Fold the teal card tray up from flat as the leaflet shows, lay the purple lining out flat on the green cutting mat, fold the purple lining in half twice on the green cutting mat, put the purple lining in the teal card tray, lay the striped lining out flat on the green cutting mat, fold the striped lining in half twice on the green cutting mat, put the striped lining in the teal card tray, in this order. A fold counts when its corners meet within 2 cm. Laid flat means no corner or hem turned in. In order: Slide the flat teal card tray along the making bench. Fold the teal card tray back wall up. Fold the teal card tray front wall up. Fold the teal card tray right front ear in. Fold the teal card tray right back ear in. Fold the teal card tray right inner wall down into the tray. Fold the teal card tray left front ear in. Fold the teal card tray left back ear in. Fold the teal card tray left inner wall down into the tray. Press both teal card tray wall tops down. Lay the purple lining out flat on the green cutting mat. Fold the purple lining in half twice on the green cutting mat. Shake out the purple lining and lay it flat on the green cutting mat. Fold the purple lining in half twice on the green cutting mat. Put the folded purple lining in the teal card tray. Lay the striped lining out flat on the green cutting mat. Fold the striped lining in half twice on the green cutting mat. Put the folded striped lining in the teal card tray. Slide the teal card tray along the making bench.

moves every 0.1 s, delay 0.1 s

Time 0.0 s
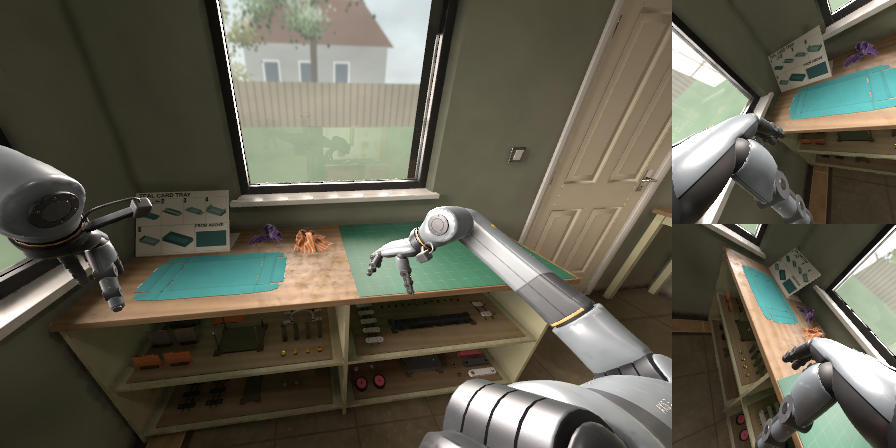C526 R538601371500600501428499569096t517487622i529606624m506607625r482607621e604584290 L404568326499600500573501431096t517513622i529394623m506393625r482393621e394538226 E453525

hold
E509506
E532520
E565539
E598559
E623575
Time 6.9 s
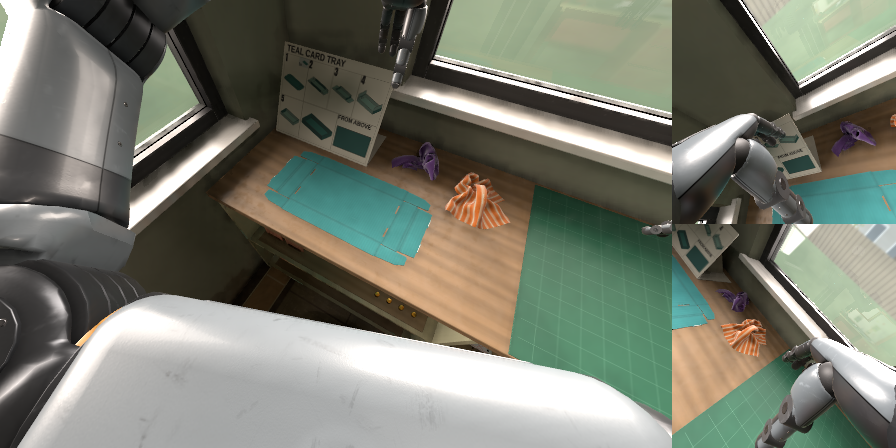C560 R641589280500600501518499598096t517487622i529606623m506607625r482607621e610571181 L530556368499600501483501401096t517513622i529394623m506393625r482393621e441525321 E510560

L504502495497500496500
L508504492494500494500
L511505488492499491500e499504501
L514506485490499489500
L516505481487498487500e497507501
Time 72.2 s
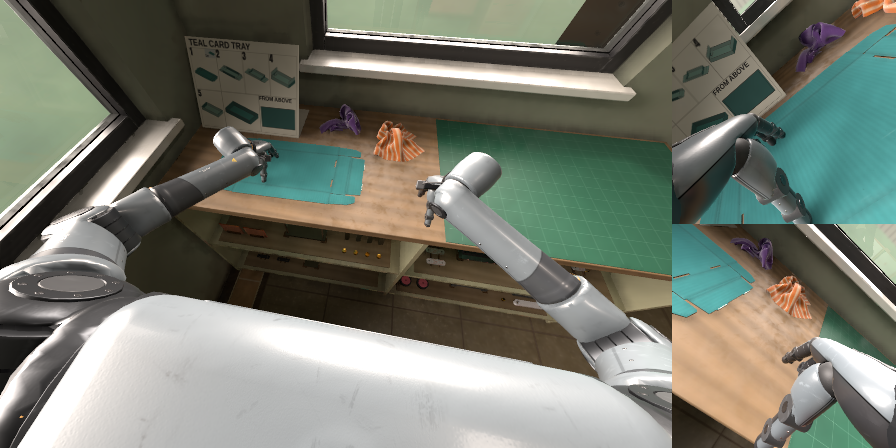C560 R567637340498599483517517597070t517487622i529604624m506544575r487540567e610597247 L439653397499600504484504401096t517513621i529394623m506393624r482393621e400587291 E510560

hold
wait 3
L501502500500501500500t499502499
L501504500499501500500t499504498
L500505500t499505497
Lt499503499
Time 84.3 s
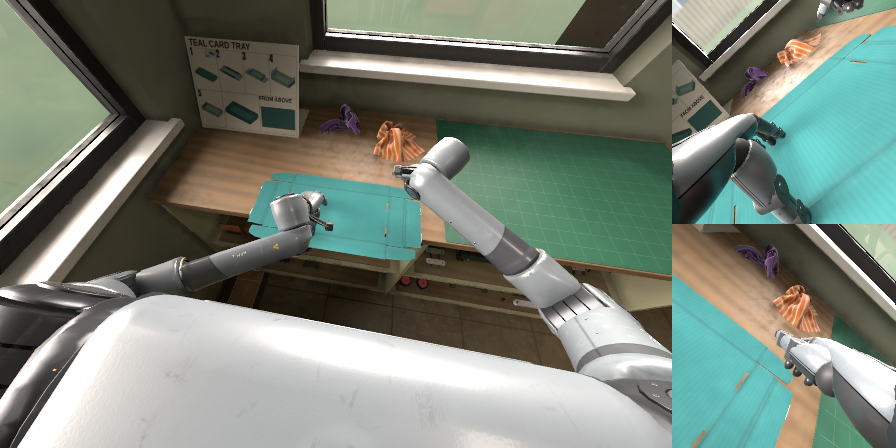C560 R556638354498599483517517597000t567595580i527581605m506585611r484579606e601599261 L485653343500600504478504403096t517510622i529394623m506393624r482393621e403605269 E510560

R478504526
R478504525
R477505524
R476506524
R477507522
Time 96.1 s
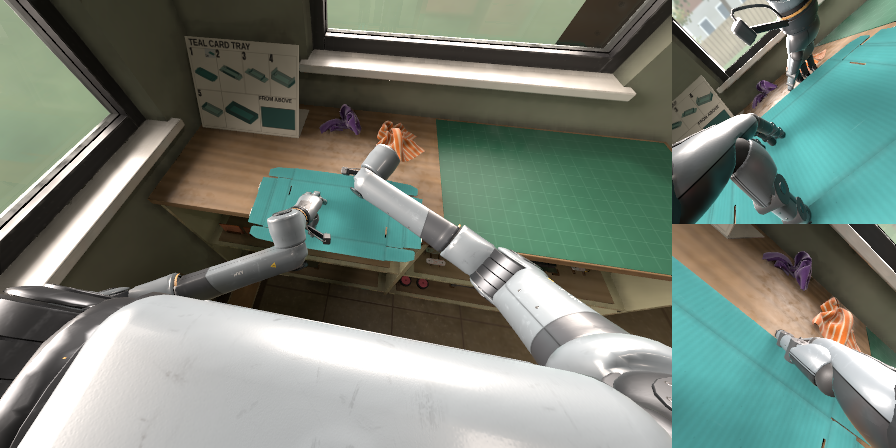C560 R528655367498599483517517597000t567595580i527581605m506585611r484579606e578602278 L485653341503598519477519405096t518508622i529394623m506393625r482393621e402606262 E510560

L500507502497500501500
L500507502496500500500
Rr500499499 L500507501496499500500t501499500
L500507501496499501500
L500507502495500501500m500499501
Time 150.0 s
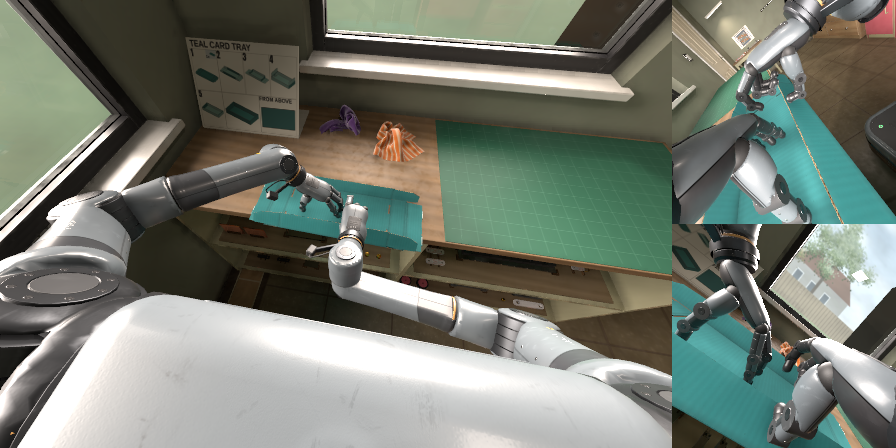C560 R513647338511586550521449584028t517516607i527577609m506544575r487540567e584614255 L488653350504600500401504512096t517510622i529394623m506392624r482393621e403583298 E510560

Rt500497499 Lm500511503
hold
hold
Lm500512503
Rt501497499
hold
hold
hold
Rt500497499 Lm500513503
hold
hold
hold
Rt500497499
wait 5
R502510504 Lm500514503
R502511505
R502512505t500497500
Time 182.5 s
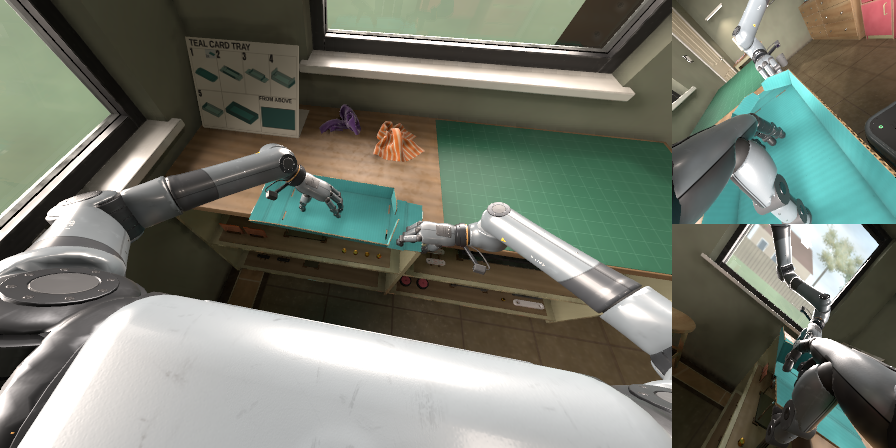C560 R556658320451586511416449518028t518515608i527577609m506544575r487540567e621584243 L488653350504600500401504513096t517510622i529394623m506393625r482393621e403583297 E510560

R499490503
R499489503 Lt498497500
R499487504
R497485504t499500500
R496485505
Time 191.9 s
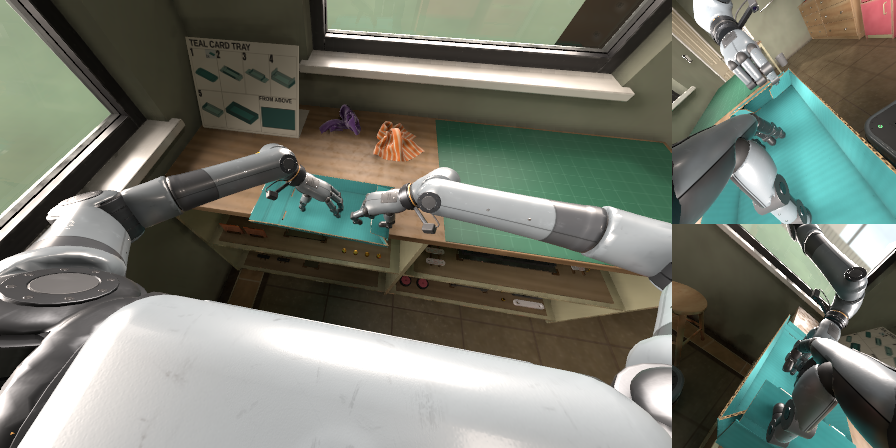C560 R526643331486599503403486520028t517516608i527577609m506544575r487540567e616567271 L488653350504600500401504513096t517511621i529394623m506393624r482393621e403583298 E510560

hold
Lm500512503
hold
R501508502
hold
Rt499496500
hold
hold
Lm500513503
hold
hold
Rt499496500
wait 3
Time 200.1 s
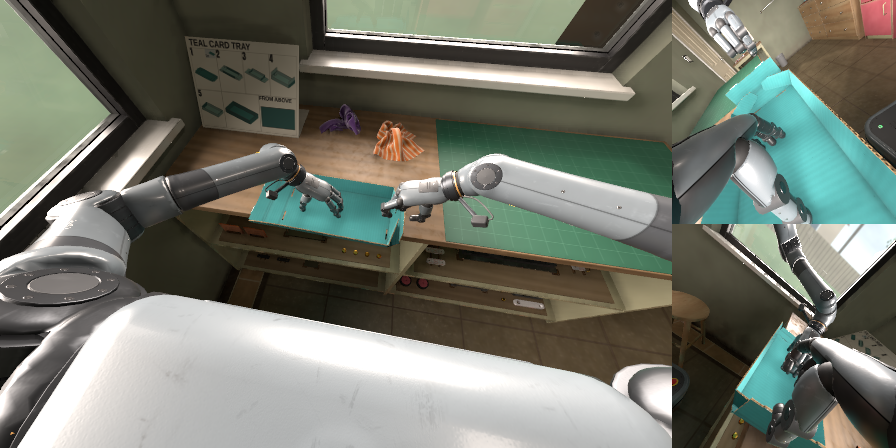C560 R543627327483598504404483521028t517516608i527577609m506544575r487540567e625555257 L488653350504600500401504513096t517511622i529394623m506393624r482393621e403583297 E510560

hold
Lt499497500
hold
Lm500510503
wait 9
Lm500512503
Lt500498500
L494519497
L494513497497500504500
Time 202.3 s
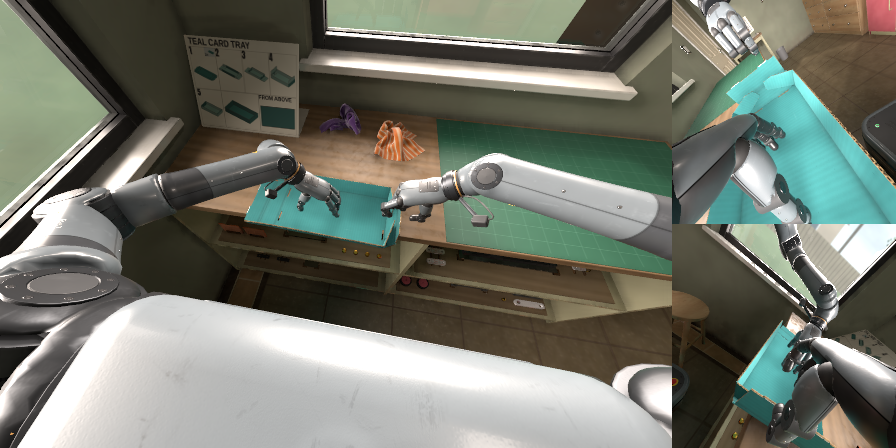C560 R543627326483598503404483521028t517516608i527577609m506544575r487540567e625554256 L487649348499600499400499507095t517510622i529394623m506404627r482393621e401581296 E510560

L502490496500485504500m500490498
L502493495500484503500t500501500m500490498
L502493495500484502500
L502493495500484502500m500498499
L502493495500484503500
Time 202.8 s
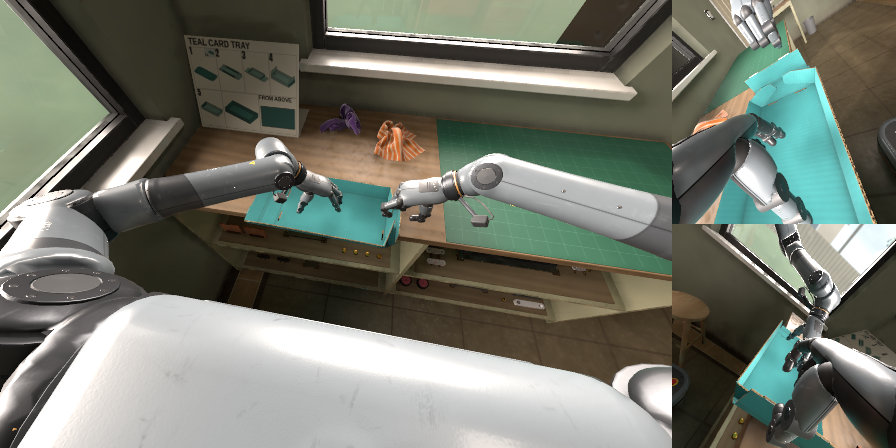C560 R543627326483598503404483521028t517516608i527577609m506544575r487540567e625555256 L488644345494600498403493478096t517513622i529394623m506393625r482393621e397579293 E510560

L502494495500485503500
L502494495500485502500
L501495494500484502500
L501497494500484502500
L501498494499484502500
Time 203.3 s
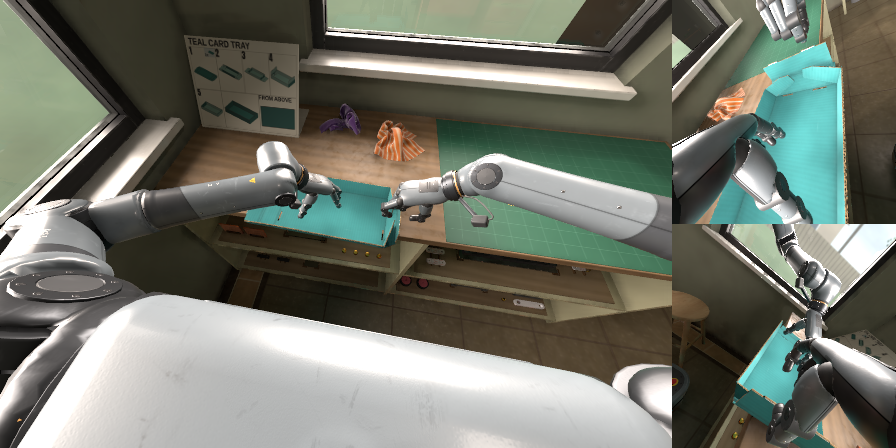C560 R543627326483598503404483521028t517516608i527577609m506544575r487540567e625555256 L489640342490599495415488448096t517513622i529394623m506393624r482393621e395581289 E510560

L501499494499485502500
L501500495499485502500
L501501494498484502500e504506498
L500501494499484502500
L500501494499485502500
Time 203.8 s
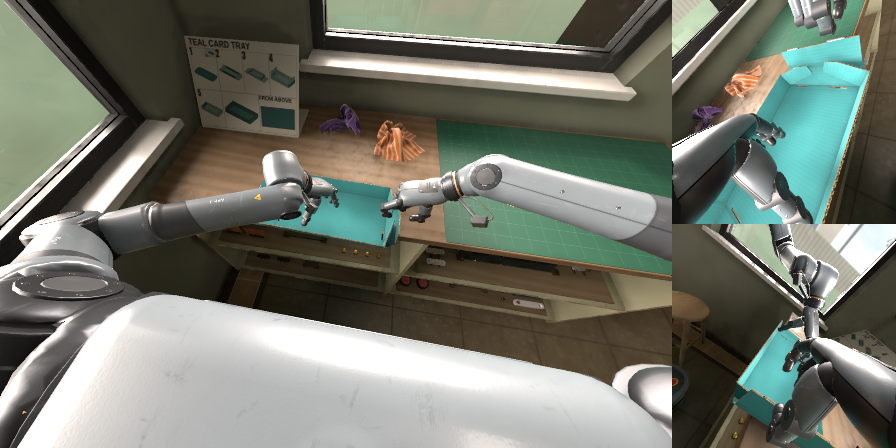C560 R543628326483598503404483521028t517516608i527577609m506544575r487540567e625555256 L489640339489599489433485428096t517513622i529394623m506393624r482393621e396585288 E510560

L500501494499485502500
L500501495499485502500
L500503495499485502500
L501505495499484502500
L501507496499485502500
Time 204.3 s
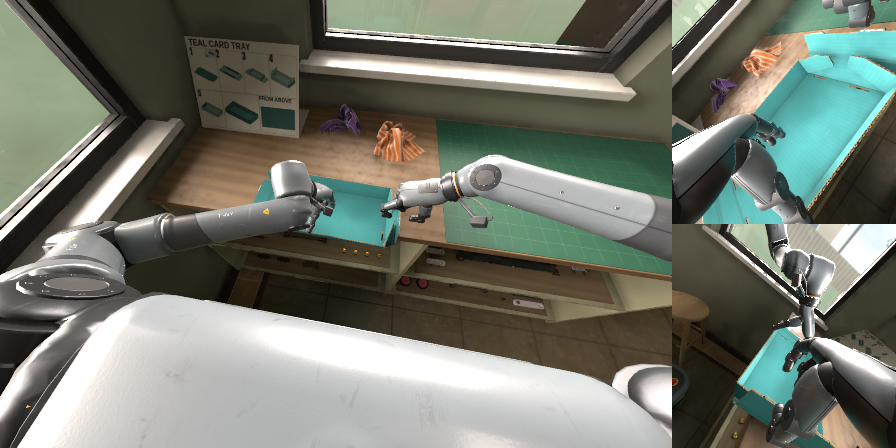C560 R543628326483598503404483521028t517516608i527577609m506544575r487540567e625555256 L489642336490598484460481410096t517513622i529394623m506393624r482393621e400592286 E510560

L500508497500486501500
L499509498500488500500
L499509499500491500500
L499509500500494501500
L500505500500497501500
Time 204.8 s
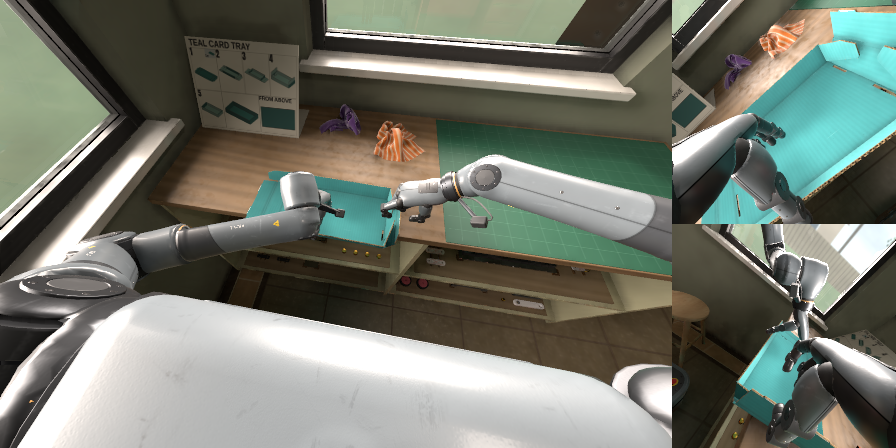C560 R543628326483598503404483521028t517516608i527577609m506544575r487540567e625555256 L489646335492598481478480404096t517513622i529394623m506393624r482393621e403596284 E510560

hold
hold
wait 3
L500503500501500499500
L501508499
R500500500 L500512499501499499500
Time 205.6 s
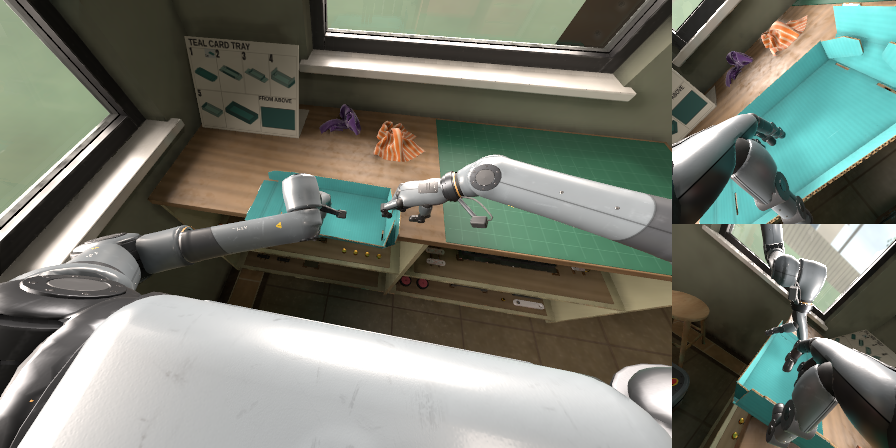C560 R543628326483598503404483521028t517516608i527577609m506544575r487540567e625555256 L489648335493598482480481404096t517513622i529394623m506393624r482393621e404597283 E510560

L501512499501499498500
L501512499501500498500
L501514498501500498500
L501514498
L501512499m500498501
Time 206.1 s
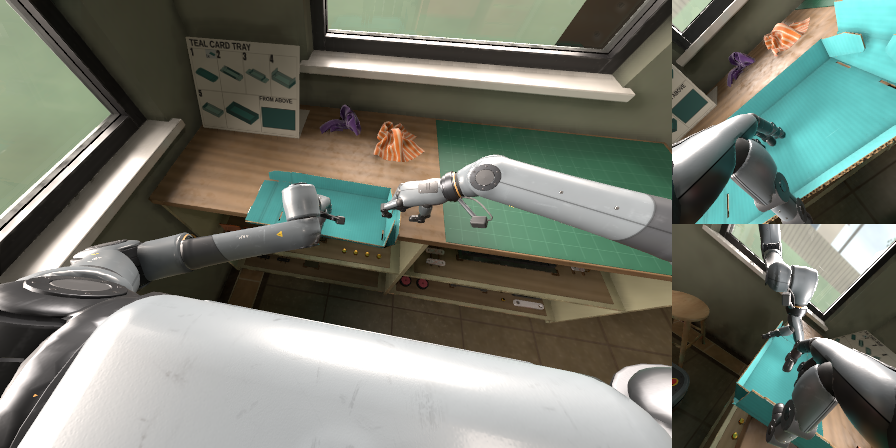C560 R544628327483598503404483521028t517516608i527577609m506544575r487540567e625555257 L490651336496599486481486403096t517516621i529394623m506394624r482393621e404599282 E510560

L501511499t501494502
Lt501493503
Lt501492503m500497502
L501510499t501491503
Lt501489504m500497502
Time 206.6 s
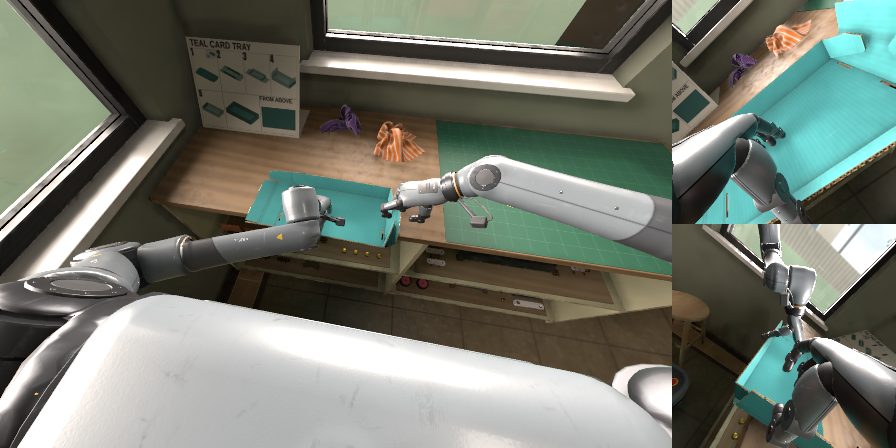C560 R544628327483598503404483521028t517516608i527577609m506544575r487540567e625555257 L490651336496599488481487403096t516518620i529394623m506394624r482393621e404599281 E510560

Lt501489504m500496501
Lt502490503
hold
Lt502490503
Lt502491503m500495500
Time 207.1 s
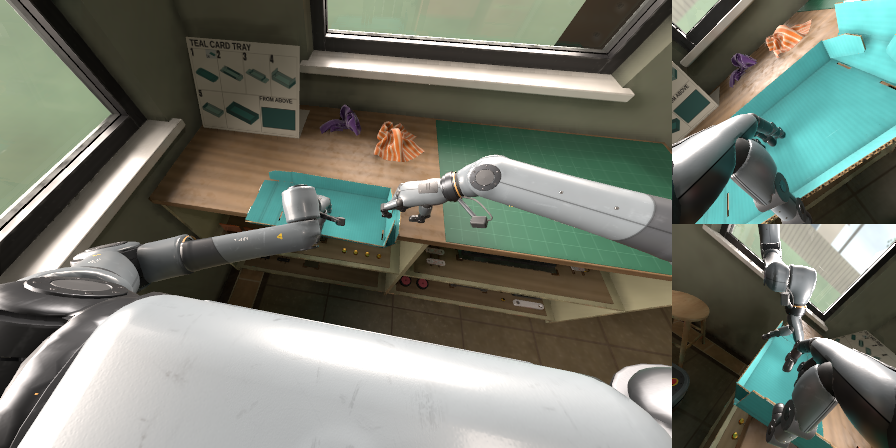C560 R544628327483598503404483521028t517516608i527577609m506544575r487540567e625555257 L490651336496599488481487403096t517513622i529394623m506394625r482393621e404599282 E510560

hold
L501511500m500495499
Rt500499502i500502504m500500502 Lm500495499
Rt500493510i501510512m500503518r500499509 Lt502489503
Rt499483514i502520515m500523540r500508534
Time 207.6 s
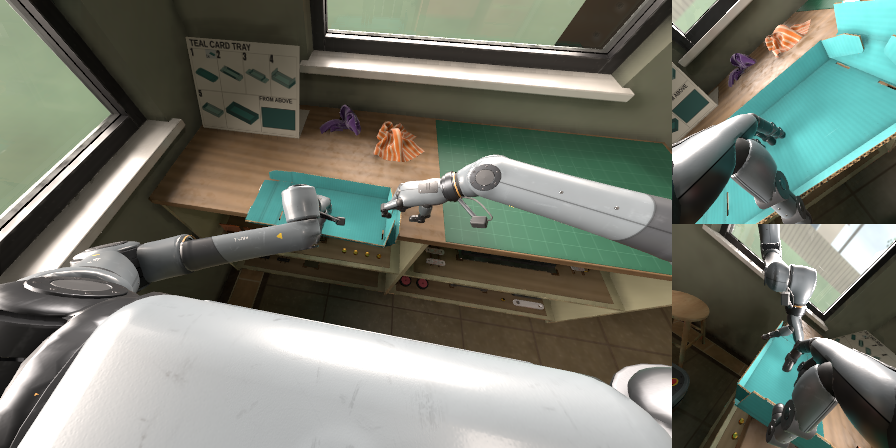C560 R544628327483598503404483521030t517515609i527579612m506544577r487540567e625555257 L490651336496599487481486403096t517513622i529394623m506391624r482393621e404599282 E510560

Rt500476511i502521510m500545543r498533551
Rt500480505i501516503m500554531r496559543
Rm500541511r496554521 Lt501496501m500498500
Ri500504499m500523501r497535503 Lm500499501
Rt500498500m500510499r499516498 Lt501498501
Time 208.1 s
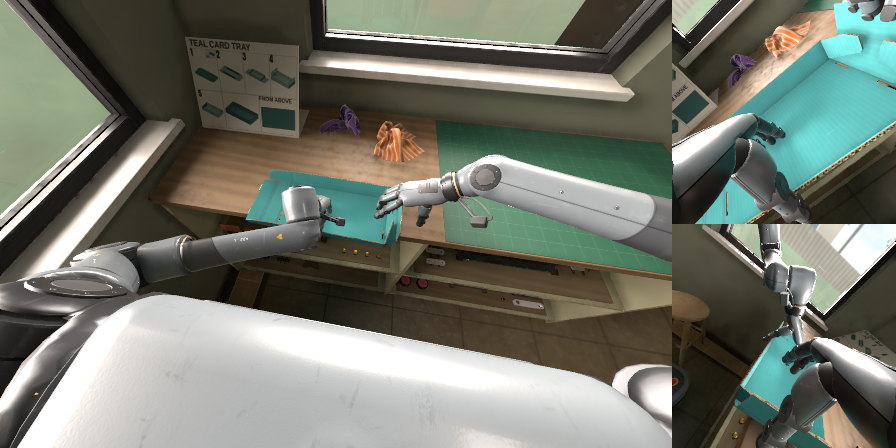C560 R544628327483598503404483521096t517489622i529605624m506600626r483596623e625555257 L490651336496599488480487403096t518507623i529394623m506391624r482393621e403599281 E510560

Rr499508499 Lt501498500
Lt500498500m500499501
Lt500498500
L500511499
Lt500501500m500499501
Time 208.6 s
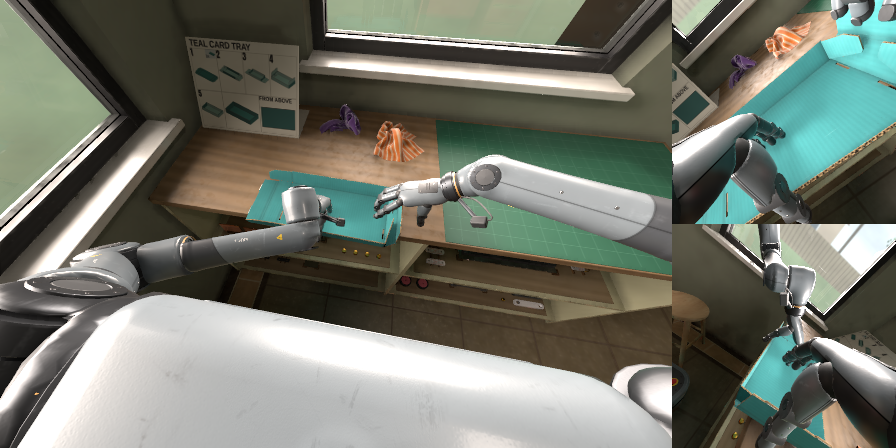C560 R544628327483598503404483521096t517487622i529606623m506607625r482607621e625555257 L490651336496599489480488403096t518508623i529394623m506393624r482393621e403599281 E510560

Lt500501499
hold
L499511498t500499499
Lt499503500
Lt499504500
Lt499504500
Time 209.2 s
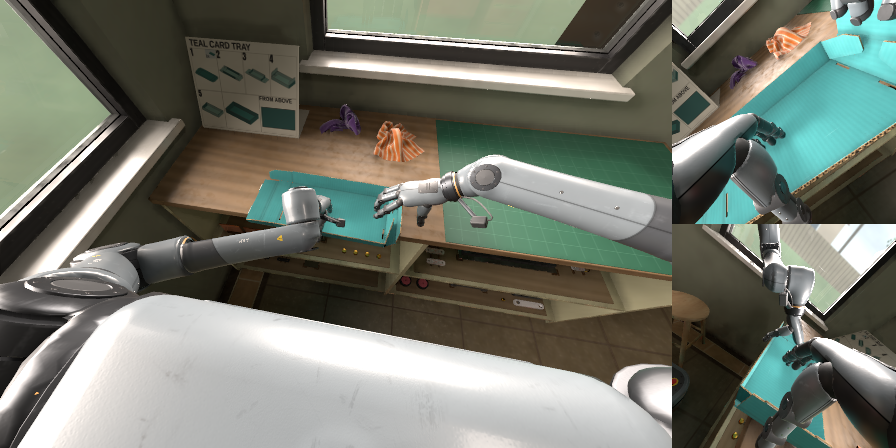C560 R544628327483598503404483521096t517487622i529606623m506607625r482607621e625555257 L490651336496599489480489403096t517510622i529394623m506393624r482393621e403599281 E510560

L499512498t501495501
Lt501490502
Lt500497500
hold
hold
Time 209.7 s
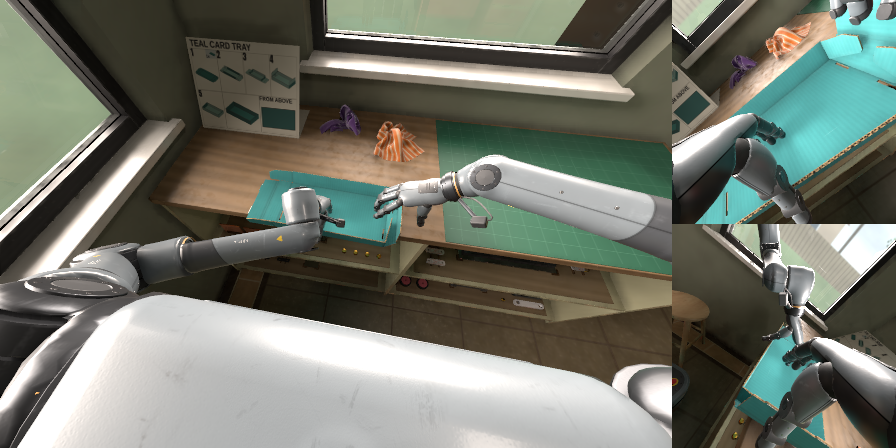C560 R544628327483598503404483521096t517487622i529606623m506607625r482607621e625555257 L490651336496599489480488403096t517511621i529394623m506391624r482393621e403599281 E510560

hold
hold
hold
hold
hold
hold
hold
hold
hold
hold
L499511499
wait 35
Lt499506498
Lt499509497
hold
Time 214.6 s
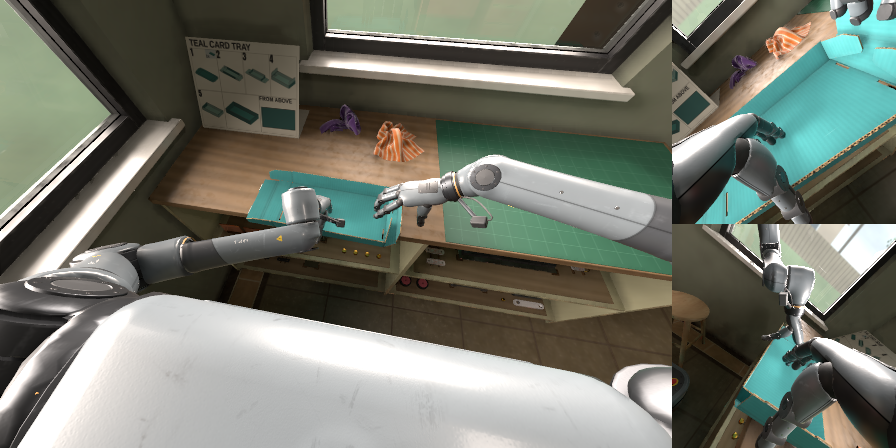C560 R544628327483598503404483521096t517487622i529606623m506607625r482607621e625555257 L490651336496599489480488403096t517515620i529394623m506392624r482393621e403599281 E510560

hold
hold
hold
hold
hold
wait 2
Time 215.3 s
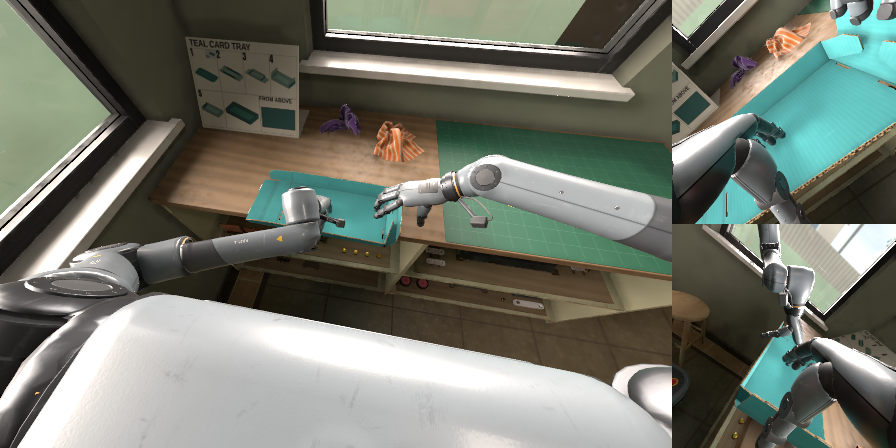C560 R544628327483598503404483521096t517487622i529606623m506607625r482607621e625555257 L490651336496599489480489403096t516521618i529394623m506392624r482393621e403599281 E510560

hold
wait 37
L499511499t501483505i500504501m500505500r500504500
L500511501m500506500r500505500
L500510502i500504501m500507501r500505500
L500509502493501501500t500493502i500503501m500503502r500505500
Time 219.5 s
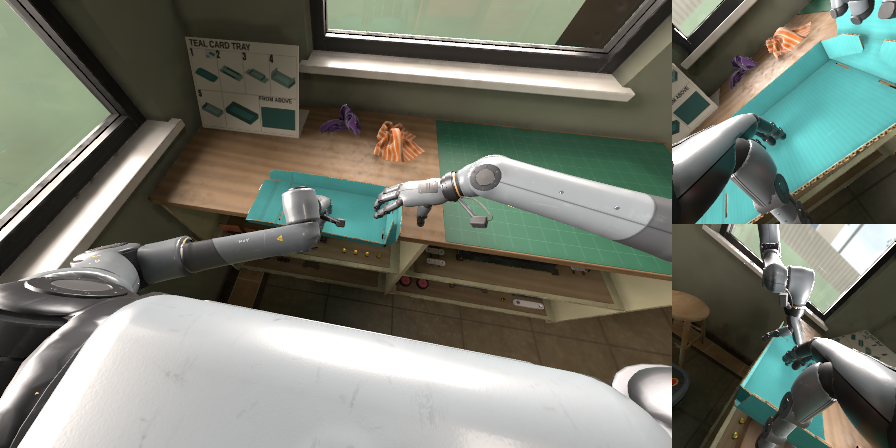C560 R543628327483598503404483521096t517487622i529606623m506607625r482607621e625555257 L490651336496599489480488403096t517510622i529397624m506394623r482397621e404599281 E510560

L500510501492501501500t500491502i500503501m500503502r501506500
L500510501t500490502i500504501m500503502
hold
Lr500502500
L499510499t500497500i500500499r500501500
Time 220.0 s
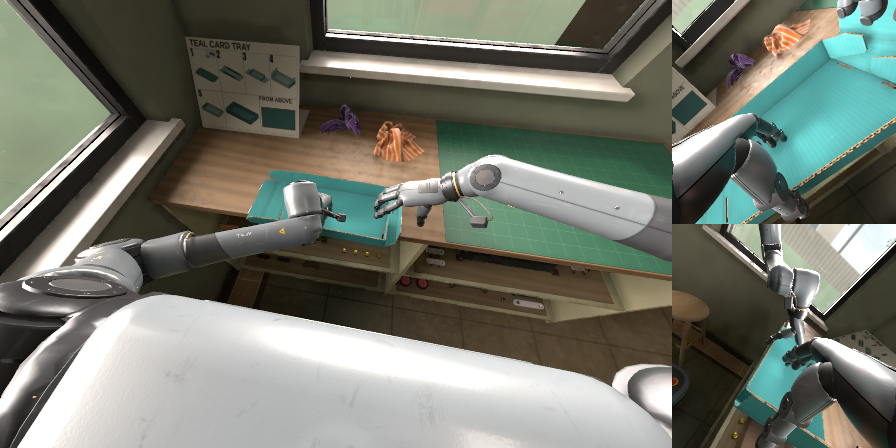C560 R544628327483598503404483521096t517487622i529606623m506607625r482607621e625555257 L490651338496599486480486403084t517501624i528402626m506399623r483404621e405599283 E510560

Lt500499500m500500501
Li500499500
L499509498t500501500
hold
Li500498499
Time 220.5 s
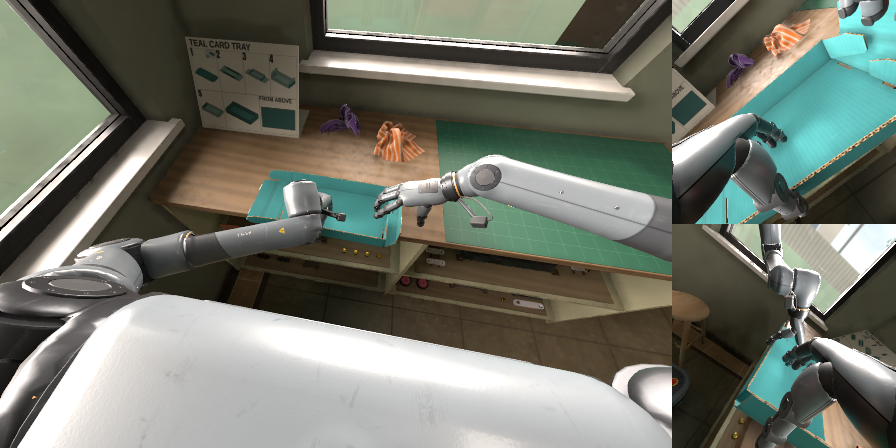C560 R543628327483598503404483521096t517487622i529606623m506607625r482607621e625555257 L490651338496599486480485403084t517501624i528402626m506399623r483405621e405599283 E510560

hold
hold
hold
hold
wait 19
R505500504500500502500t500505502i500496501m500499500r500499500
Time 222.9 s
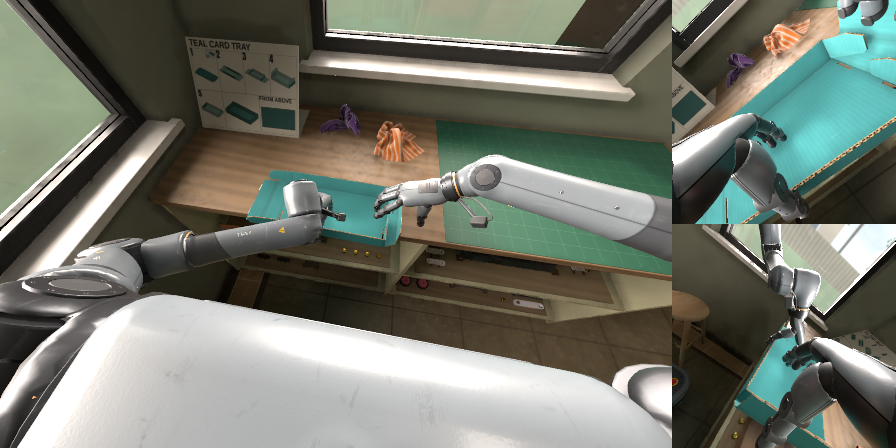C560 R543628327483598503404483521096t517487622i529606623m506607625r482607621e625555257 L490651338496599486480485403086t517502624i528400625m506399623r483405621e405599283 E510560

R510500507501500503500t500510502i499489501m500494500r501493500
R514500509501500503500t500514502i499485501m500489500r501488500
R516499511501500504500t500511500i499487500m500489500r501489499
R519499511501500506500t500510500i499488500m500489500r501490499
R521500512501500507500t500509500i499488500m500489500r501489500
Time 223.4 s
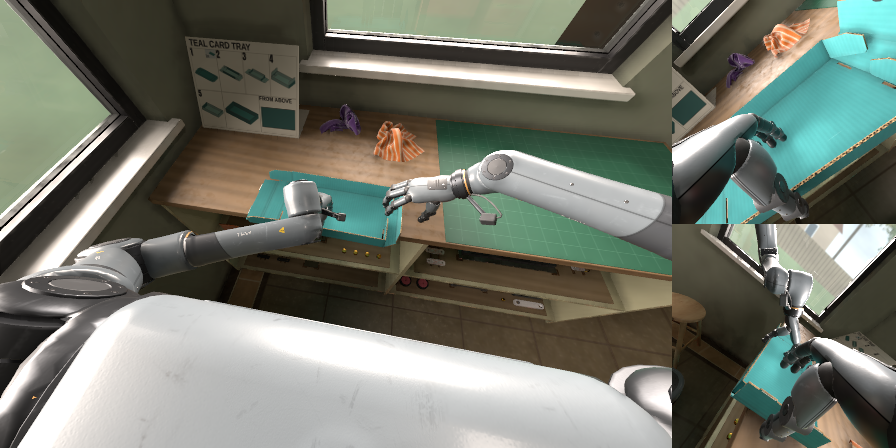C560 R549627330478597505405477521076t517501624i528591625m506597625r483596621e626556255 L490651338496599486480485403086t517502624i528400625m506399623r483405621e405599283 E510560

R521503511501500506500t500512500i499488500m500488500r501487500e500505498
R520507509501500506500t500511500i500495500m500488500r501488500
R518511505501500505500t500509500i500495500m500488500r501489500
R515516502500500503500t500501500m500499500r501494500
R510517502500500502500t501510498i499490499m500498499r500496500
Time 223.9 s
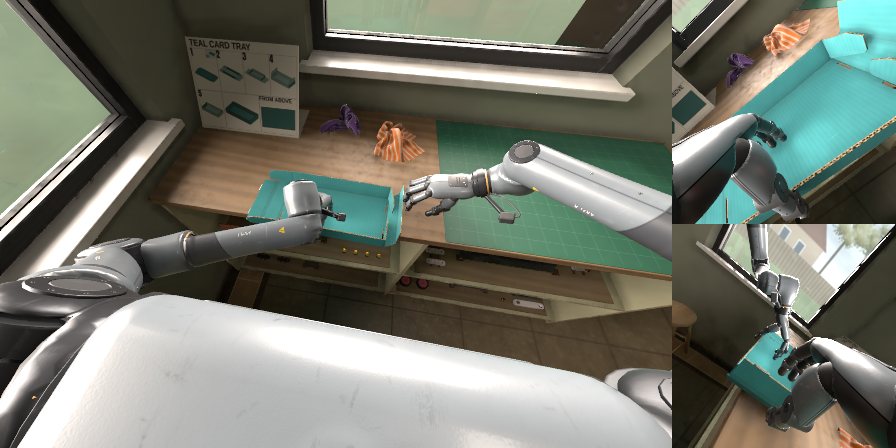C560 R559629334467594507408466520046t517516624i526578625m506579625r485579621e626560253 L490651338496599486480485403086t517502624i528400625m506399623r483405621e405599283 E510560

R506518501t500502500i500499500m500497500r500499500
R503517501t500506499i500497499m500495499
R501513501t499497500i500504500m500497500
R500508501
hold
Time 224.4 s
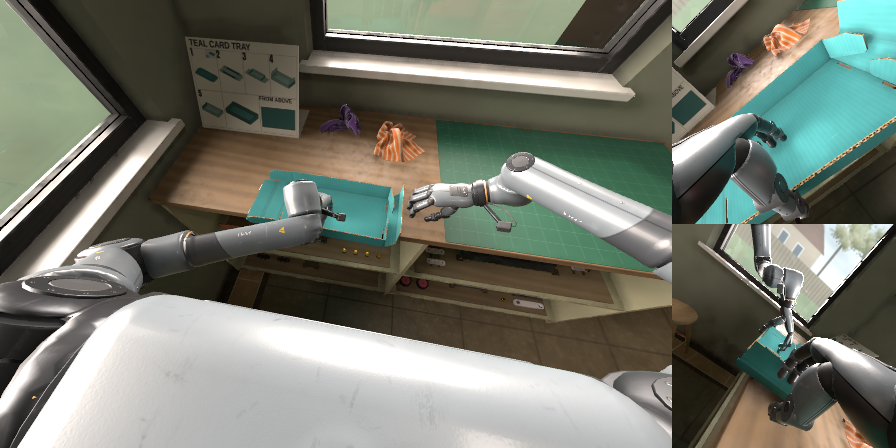C560 R562638334465593508409464520035t517521623i526572624m506575624r485575621e625565253 L490651338496599486480485403086t517502624i528400625m506399623r483405621e405599283 E510560

hold
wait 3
R501500500
hold
hold
R500500501
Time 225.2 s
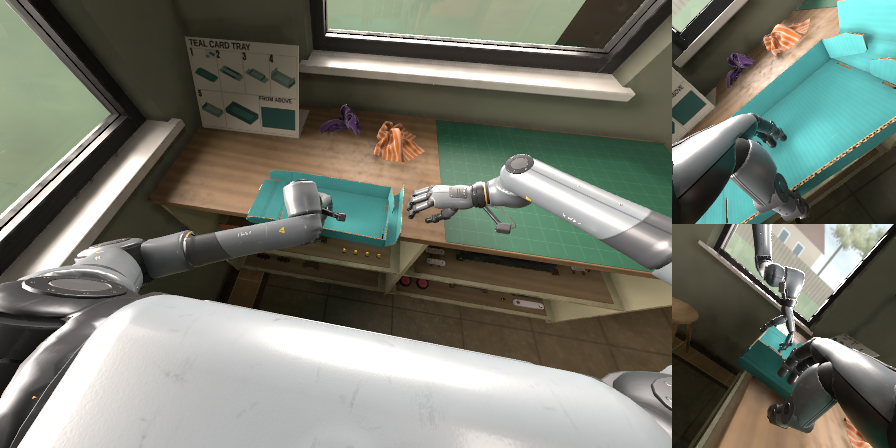C560 R562638333465593508409464520040t517518623i526575624m506575624r485575621e625565253 L490651338496599486480485403086t517502624i528400625m506399623r483405621e405599283 E510560

hold
R499501502 L499509498496500500500
R494502502
R488502503
R485500504
R485499505e498498508
R483498505
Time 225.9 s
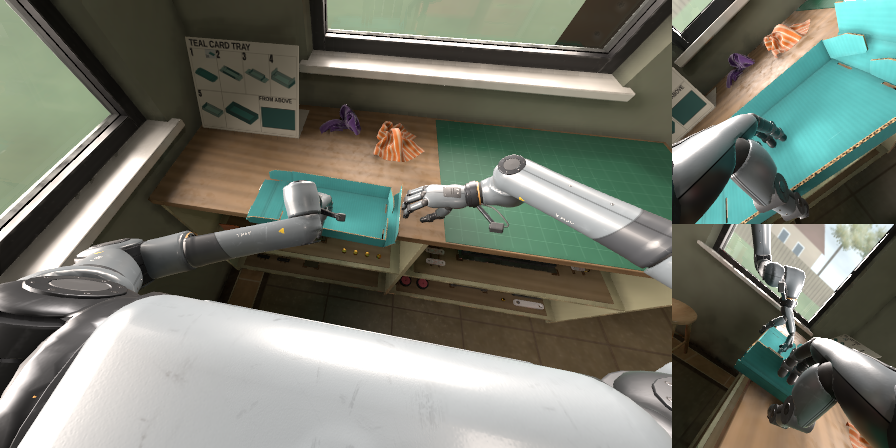C560 R558638334465593507409464520039t517518623i526575624m506574624r485575621e624566254 L490651338496599486480485403086t517502624i528400625m506399623r483405621e404599283 E510560

R482498505m500501500
R482498505
R482500505
R482502505
R483503505
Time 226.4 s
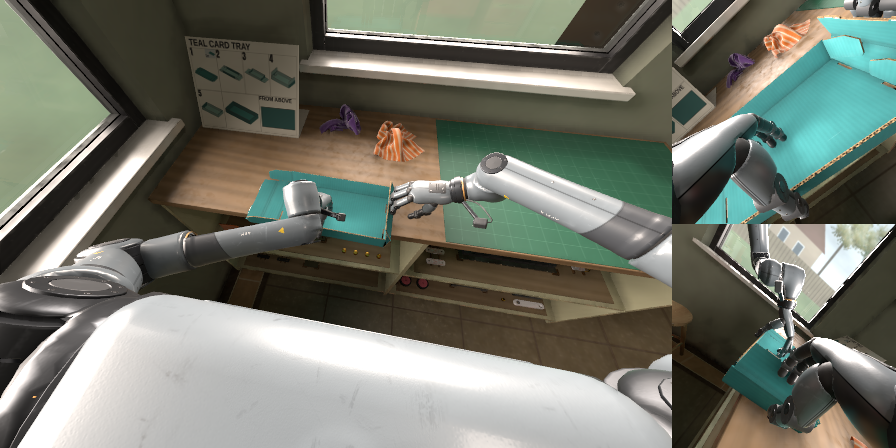C560 R549637336465593507409464520039t517518623i526575624m506575624r485575621e623566258 L490651338496599486480485403086t517502624i528400625m506399623r483405621e404599283 E510560

R486504505
R488506504
R490508503i500501501
R491508503i500502501
R493508503
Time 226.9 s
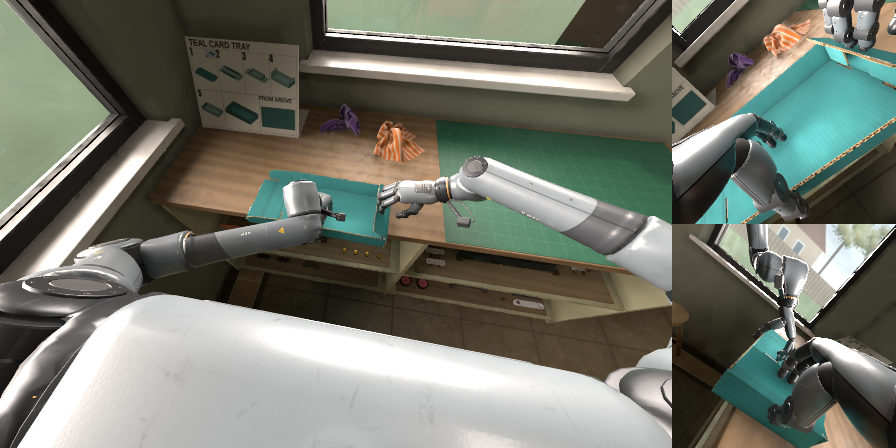C560 R541639338465593507409464520039t517518623i526573624m506575624r485575621e620569262 L490651338496599486480485403086t517502624i528400625m506399623r483405621e404599283 E510560

R495507502i500504501
R497506502
Ri500505501
hold
hold
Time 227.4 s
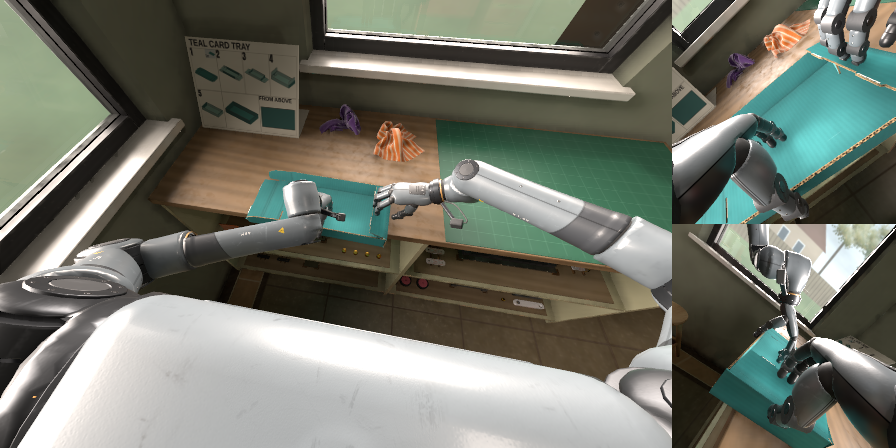C560 R539641338465593507409464520039t517518623i526573625m506575624r485575621e619571264 L490651338496599486480485403086t517502624i528400625m506399623r483405621e404599283 E510560

Ri500504500
hold
hold
R499504501500500498500e499496504
R498505501
R497506502499500497500i500501500
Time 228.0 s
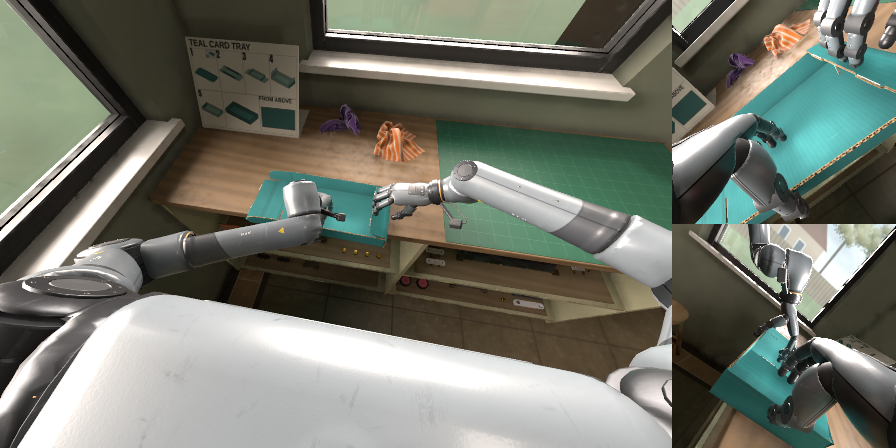C560 R539642339466594508408465520041t517518623i526577625m506575624r485575621e619571264 L490651338496599486480485403086t517502624i528400625m506399623r483405621e404599283 E510560

R497507502499500497500m500500501
R498506502499500496500i500499500
R499505502499500495500i500498500
R499505502498500495500
R499506502498500495500m500503502
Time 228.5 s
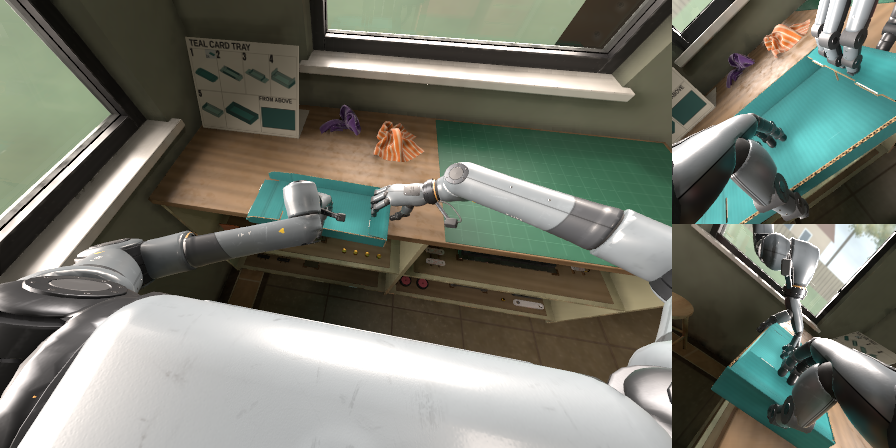C560 R538644339472596507406471520039t517518623i526576625m506573624r485575621e618569267 L490651338496599486480485403086t517502624i528400625m506399623r483405621e404599283 E510560

R500506501499500495500i500499500 Lm500500502
R500506501499500495500m500504502
hold
hold
Rm500503501
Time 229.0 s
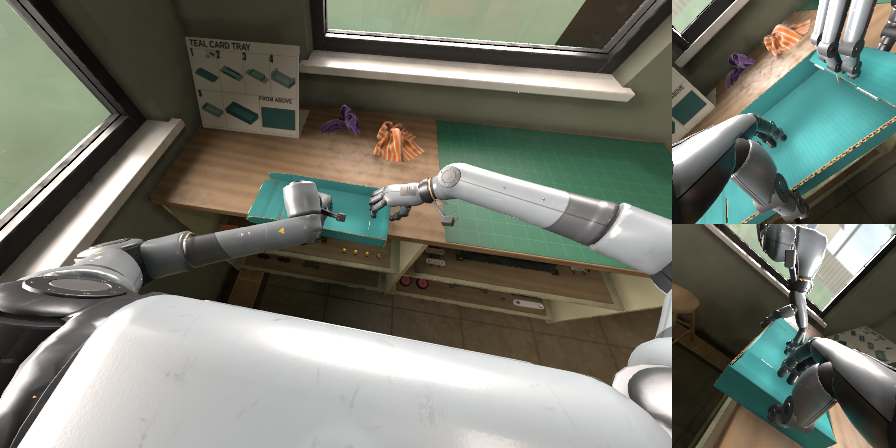C560 R538645339478597505405477520040t517518623i526575625m506575625r485575621e617567269 L490651338496599486480485403086t517502624i528400625m506399623r483405621e404599283 E510560

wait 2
R502504501
R503504501
R504504500499500500500m500501500
R505504500499500501500
R505504500500500502500
R506504500m500498500
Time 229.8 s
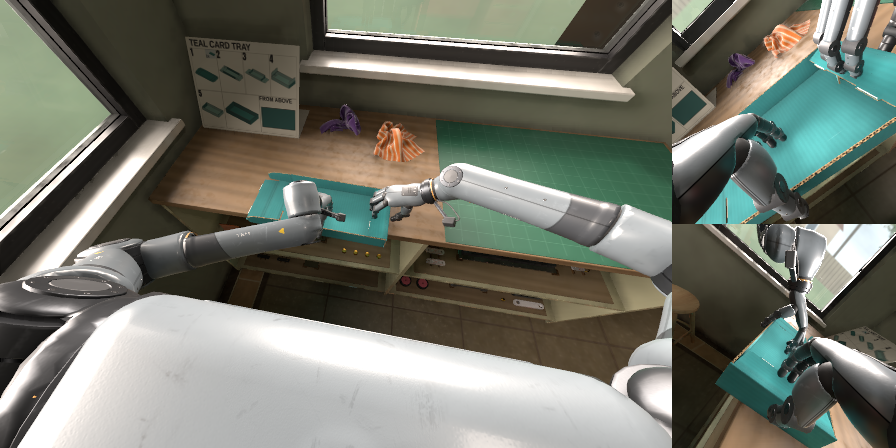C560 R539645339477597505405476520042t517518623i526575625m506578625r485575621e618567268 L490651338496599486480485403086t517502624i528400625m506399623r483405621e405599283 E510560

R506503500m500497500
R505503500499500500500m500496499
R504503500m500495499 L499509499
Rm500494499
Ri500498499m500494499
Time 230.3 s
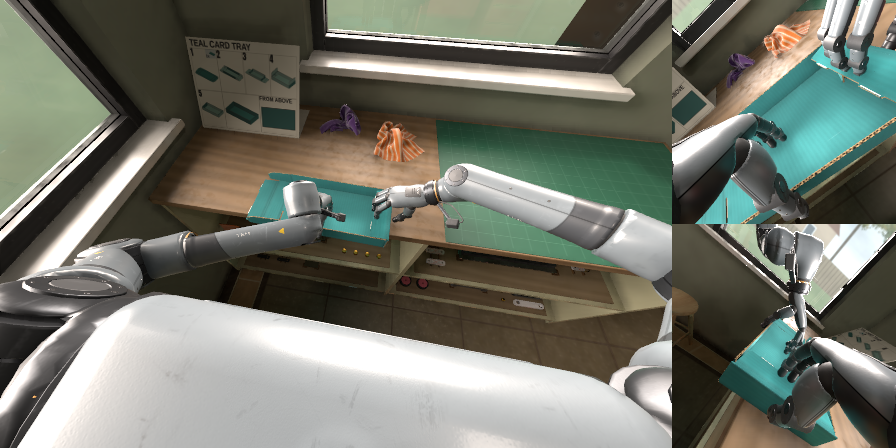C560 R540645338475597506406474520042t517518623i526576625m506578625r485575621e618568266 L490651338496599486480485403086t517502624i528400625m506399623r483405621e405599283 E510560

Rm500493499
Rm500493499
Ri500499500m500492499
Ri500500501
hold
Ri500501500m500492498 L499508499
Rm500492498 L499504498
Rm500492498 L499499498
L499492499
L500485501498500500500
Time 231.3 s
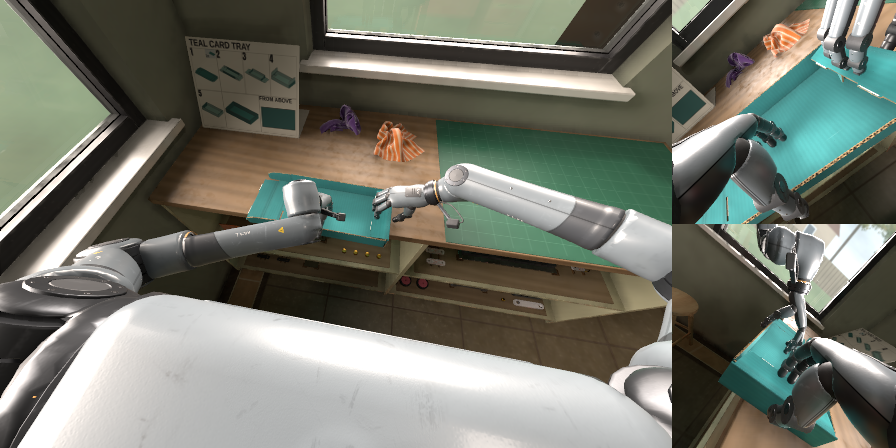C560 R540645338474597506406474520040t517518623i526575624m506576624r485575621e618568266 L490650337496599484480484403087t517502624i528400625m506397624r483405621e404599283 E510560

L501480503503500499500t500503500i500502500m500504500r500497500
Rm500495500 L502480506508500498500
Rm500496500 L502483511511500498500
L503487515511500498500
Rm500498500 L503493519509500498500
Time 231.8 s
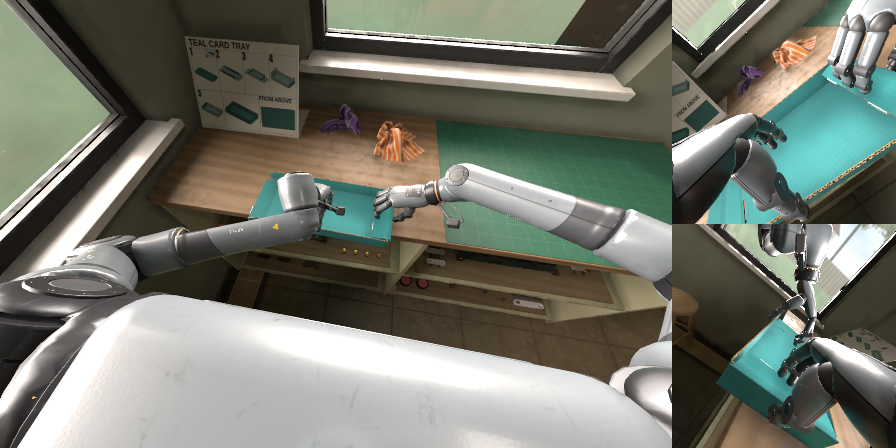C560 R540645338475597506406474520038t517518623i526575624m506572624r485575621e618568266 L491641340498600494479493402086t517505624i528402625m506402625r483402621e403597283 E510560

Rm500499500 L504497523508500498500
L504500524508500499500
Rm500500501 L505502524508500499500e505501506
Rm500500501 L505503525508500498500
Rm500501501 L505503526508500498500
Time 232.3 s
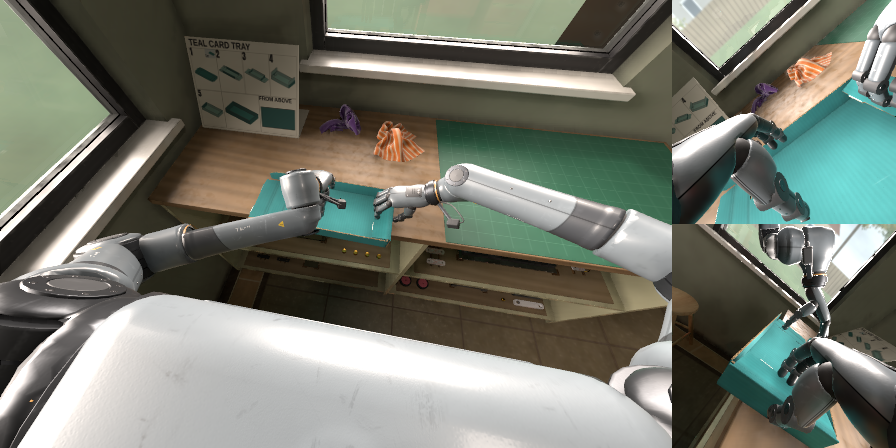C560 R541645338475597506406474520038t517518623i526575624m506572624r485575621e618568266 L493639352501600509479509403086t517505624i528402625m506402625r483402621e405597285 E510560

Rm500501501 L504504523508500498500
Rm500502501 L504506520507500498500
L503509514505500499500
Rm500503501 L501511509
L501512505
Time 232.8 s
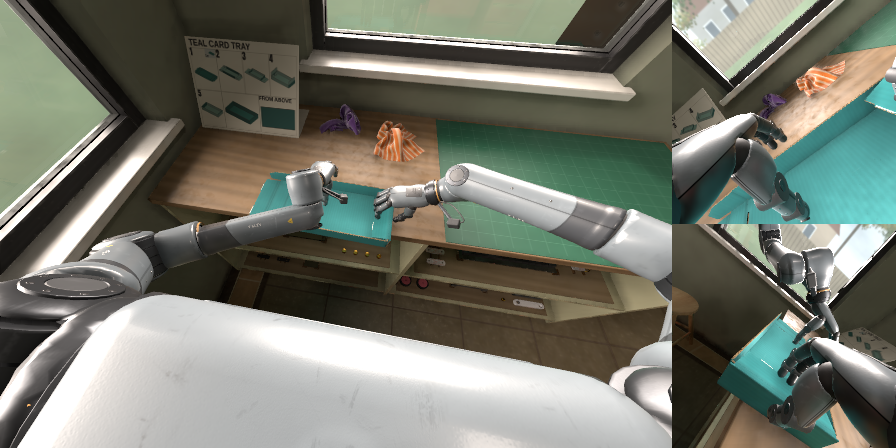C560 R541645338475597506406474520039t517518623i526575624m506573624r485575621e618568266 L495642364503598522480522405086t517505624i528402625m506402625r483402621e409599286 E510560

Rm500502501 L500511502
L500507500
hold
hold
hold
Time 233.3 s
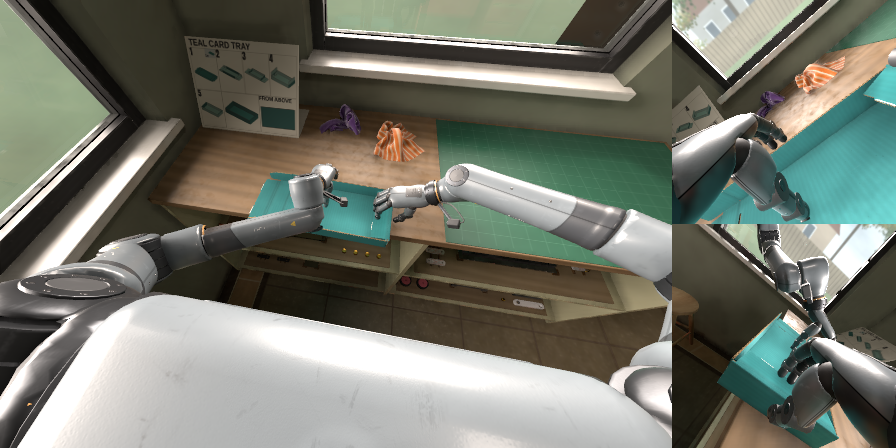C560 R541646338475597505405474520040t517518623i526575624m506575625r485575621e618568266 L495646365504597522480522405086t517505624i528402625m506402625r483402621e410601286 E510560

L500502500501500499500
L501506501502500499500
L501509501503500499500
L502509500503500500500
L501509500502500500500
Rm500500499 L500508499
